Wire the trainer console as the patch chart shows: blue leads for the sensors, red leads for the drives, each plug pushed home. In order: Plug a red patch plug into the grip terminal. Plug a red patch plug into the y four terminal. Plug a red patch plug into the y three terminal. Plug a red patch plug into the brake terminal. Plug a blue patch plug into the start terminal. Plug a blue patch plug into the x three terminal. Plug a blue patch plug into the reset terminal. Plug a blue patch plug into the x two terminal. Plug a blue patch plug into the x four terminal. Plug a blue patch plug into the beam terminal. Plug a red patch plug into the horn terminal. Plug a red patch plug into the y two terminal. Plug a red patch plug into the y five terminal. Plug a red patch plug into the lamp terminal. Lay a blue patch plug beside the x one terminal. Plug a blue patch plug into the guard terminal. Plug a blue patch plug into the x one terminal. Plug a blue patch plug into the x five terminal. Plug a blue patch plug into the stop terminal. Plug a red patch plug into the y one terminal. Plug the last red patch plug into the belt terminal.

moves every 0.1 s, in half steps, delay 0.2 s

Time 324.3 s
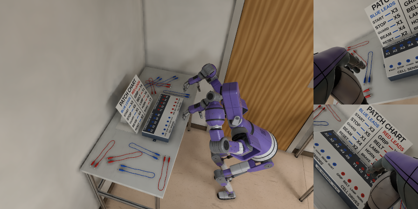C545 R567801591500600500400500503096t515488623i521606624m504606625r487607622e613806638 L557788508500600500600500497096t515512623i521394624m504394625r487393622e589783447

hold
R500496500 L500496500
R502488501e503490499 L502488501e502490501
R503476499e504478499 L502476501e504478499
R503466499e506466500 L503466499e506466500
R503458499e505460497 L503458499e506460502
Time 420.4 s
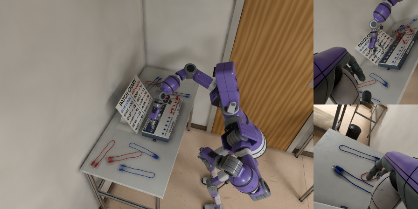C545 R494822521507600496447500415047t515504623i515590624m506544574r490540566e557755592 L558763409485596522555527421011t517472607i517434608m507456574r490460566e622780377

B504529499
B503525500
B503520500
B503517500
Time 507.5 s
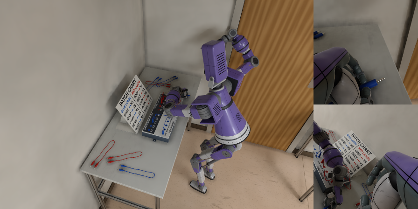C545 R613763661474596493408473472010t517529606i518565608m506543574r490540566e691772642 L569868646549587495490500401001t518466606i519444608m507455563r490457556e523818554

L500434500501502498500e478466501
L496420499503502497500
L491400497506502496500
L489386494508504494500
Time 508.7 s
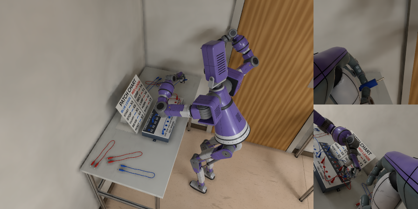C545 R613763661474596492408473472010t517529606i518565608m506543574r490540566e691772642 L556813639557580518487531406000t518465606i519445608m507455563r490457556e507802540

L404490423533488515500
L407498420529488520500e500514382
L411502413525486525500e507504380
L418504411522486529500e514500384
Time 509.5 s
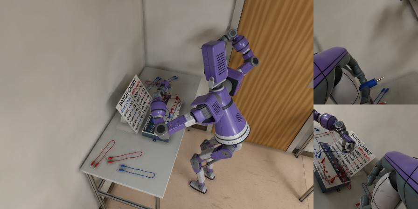C545 R613763661474596492408473472010t517529606i518565608m506543574r490540566e691772642 L518808607526577559485563424000t518465606i519445607m507455563r490457556e506807493

L433502405509492543500
L432500401505492546500
L441502406503494547500e544450414
L450506411501496547500e541432423
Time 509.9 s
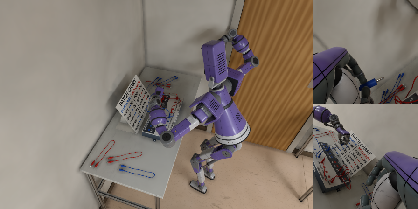C545 R613763661474596492408473472010t517529606i518565608m506543574r490540566e691772642 L502808588499575566472563428000t518465606i519445607m507455563r490457556e514803473

L460510425501498540500
L472512446499500534500
L480514459499500527500
L486514468498502525500t501491496i502509495e522490478
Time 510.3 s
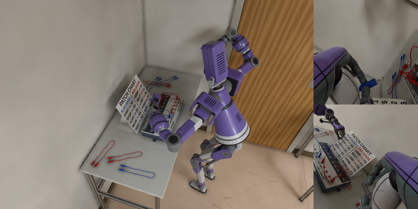C545 R613763661474596492408473472010t517529606i518565608m506543574r490540566e691772643 L492809571475570567456553428000t518465606i519445607m507455563r490457556e522791457

L487516468499502523500t501495498i501506497e525518483
L486514466499500523500t501496499i501504498e531540483
L481524456497502533500e539558486
L474540440493506551500
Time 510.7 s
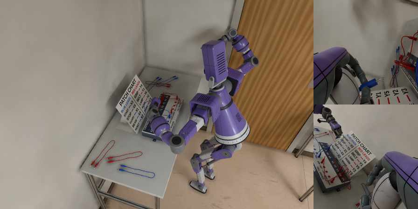C545 R613763661474596493408473472010t517529606i518565608m506543574r490540566e691772642 L489812564464565567447545428001t518465606i519444608m507455563r490457556e527788453

L474552434491512564500i500505497
L479556442490516568500t500494497i500506497
L488558460492516556500t501493496i501507496
L496562482495510534500t501491496i502508496e528538503
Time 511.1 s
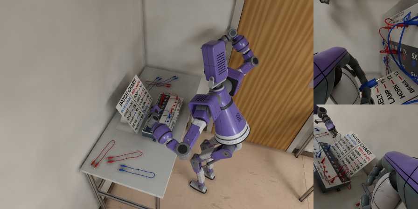C545 R613763661474596493408473472010t517529606i518565608m506543574r490540566e691772642 L483819553446551567431519430001t519466607i519444608m507455563r490457556e537802450

L499560496497504516500t501490495i502509495e518524504
L500548500t501494497i501506497e511520506
L502530501t501496498i500505497e505512504
L502514501e502504501
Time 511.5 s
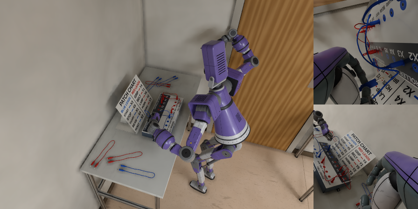C545 R613763661474596493408473472010t517529606i518565608m506543574r490540566e691772642 L482831549440540569424500435000t519465606i520445608m507455563r490457556e544812451

Le500498500
Li500504498
hold
L500502500
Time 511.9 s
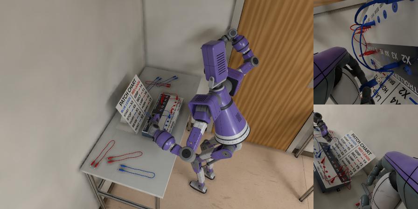C545 R613763661474596493408473472010t517529606i518565608m506543574r490540566e691772642 L482833549440540569424500435001t519466606i519444608m507455563r490457556e545814451

L497510501
L496522501
L496534501
L496540501
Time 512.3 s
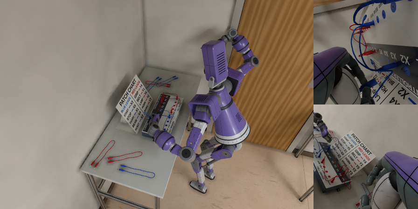C545 R613763661474596493408473472010t517529606i518565608m506543574r490540566e691772642 L482835549440540569424500435001t519466606i519444608m507455563r490457556e544814451

L498538499
L499530497e503510505
L501516498t499494498i501506497
L500506500
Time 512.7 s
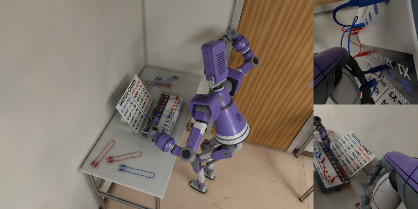C545 R613763661474596493408473472010t517529606i518565608m506543574r490540566e691772642 L481842549440540569424500435001t519466606i519444608m507455563r490457556e545818453

hold
hold
hold
hold
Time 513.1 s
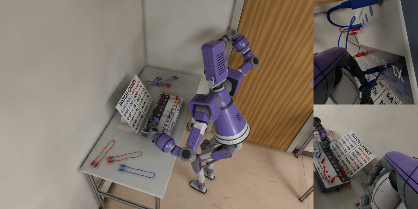C545 R613763661474596493408473472010t517529606i518565608m506543574r490540566e691772642 L481844549440540569424500435001t518466607i519444608m507455563r490457556e546818454

L501502498
L504506495
L504510495
L501512496
L501510496
L503506497
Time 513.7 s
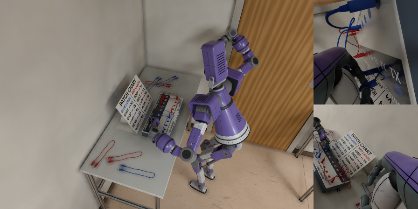C545 R613763661474596493408473472010t517529606i518565608m506543574r490540566e691772642 L482845548440540569424500435001t518466607i519444608m507455563r490457556e547819453

L506506494t501494497i502507497
L506508494t501493496i501508496
L500500500t502491496i502510495
Lt502490495i502510494
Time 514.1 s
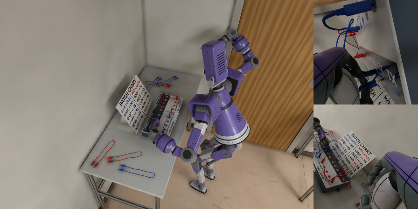C545 R613763661474596493408473472010t517529606i518565608m506543574r490540566e691772642 L482846548440540569424500435001t517466606i519444608m507455563r490457556e548819453

hold
hold
hold
hold
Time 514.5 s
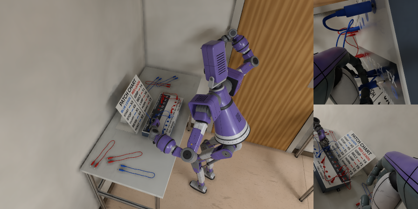C545 R613763661475596493408473472010t517529606i518565608m506543574r490540566e691772642 L482846548440540569424500435000t517465606i522445608m507455563r490457556e548819453

L501508498t502492496i498508496
L503516497i498507496
L506524496
L506530494t504490495i501510494
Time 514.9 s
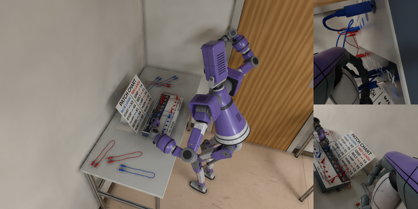C545 R613763661474596493408473472010t517529606i518565608m506543574r490540566e691772642 L482846548440540569424500435000t516465606i522445608m507455563r490457556e548820453

L502532494t505489495i501512493
L499528496t505488494i500513492
L499518497t507486493i498513492
Lt509485492i501515489
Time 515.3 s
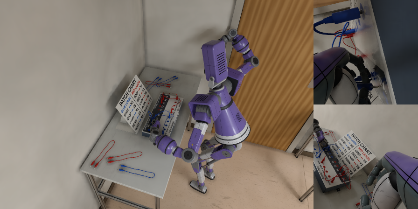C545 R614763661474596492408473472010t517529606i518565608m506543574r490540566e691772642 L483850547440540569424500435000t513464606i524446608m507455563r490457556e549822454

Lt511484492i503516488
hold
hold
hold
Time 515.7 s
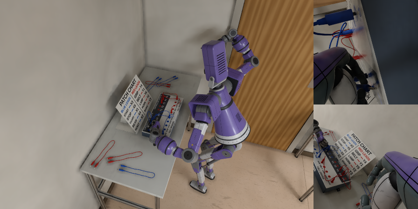C545 R614763661474596493408473472010t517529606i518565608m506543574r490540566e691772642 L483851547440540569424500435000t510464605i519445609m507455563r490457556e550822455

L501498498
L501486498
L500466500e493482489
L501446503e491472484
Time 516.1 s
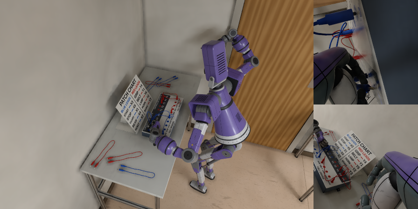C545 R614763661474596493408473472010t517529606i518565608m506543574r490540566e691772642 L483851547440540569424499435000t510464605i519445609m507455563r490457556e550822454

L500428500t506486493i503515489e487464481
L502416494499500497500t502489495i502511493m500499499r500499499e488458479
L505400485495498496500t501492497i502509495e489450475
L510384472494498494500e497446472
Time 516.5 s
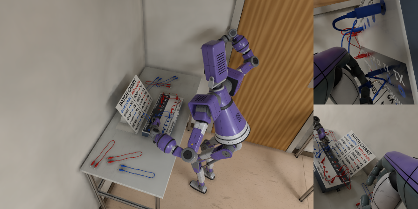C545 R613763661474596493408473472010t517529606i518565608m506543574r490540566e691772642 L483841547440540569424500434000t517465606i519445609m507455563r490457556e548817451

L519396449491498490500t502491496
L523408425489496488500t502489495i500511493r500500501
L528438404486496487500t502487493i500513491
L533462391486496487500t503485492i502514490m500501501
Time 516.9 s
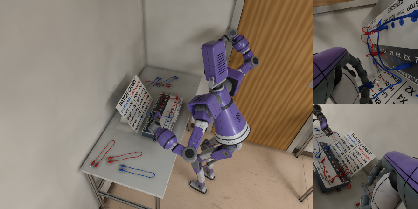C545 R613763661474596492408473472010t517529606i518565608m506543574r490540566e691772642 L485820541441546566425500433001t517465606i521445609m507454562r490456555e548807446

L536488388484496484500t503484491i504516489e558508486
L538504382484494484500t503482490i504517488e561504487
L533530389484494484500
L528556398485494482500
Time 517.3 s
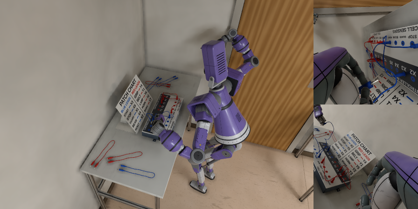C545 R613763661474596492408473472010t517529606i518565608m506543574r490540566e691772642 L492811519444558559428500431000t517465606i519445609m507455563r490456556e558808443

L522584417485496482500
L518602434484496484500e540504499
L513614454486496487500e534506501
L509616467487496487500e522508503
